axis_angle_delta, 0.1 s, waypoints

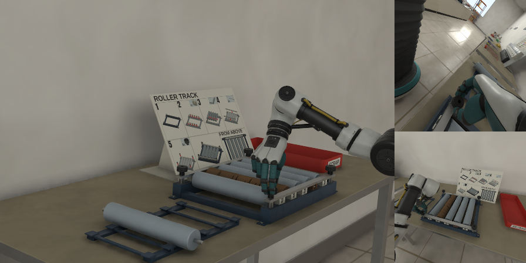R 501 -260 92, 0 1 -100, 7 100 1, 22, tips 12 27 124, 24 64 125, 8 65 126, -10 43 56, -22 42 51. Base. Camera 101 1214 532, 38 -90 -19, -92 -40 5

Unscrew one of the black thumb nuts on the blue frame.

position: 0.1 -0.2 0.0; rotation: -0.36 0.22 -0.91 0.8; gripper: 0.9; thumb: 0.0 0.4 -0.2; index: 0.0 -0.3 -0.1; middle: 0.0 -0.2 -0.1; ring: 0.0 0.0 0.0; little: 0.1 -0.1 0.1
base: 0.0 0.0 0.0
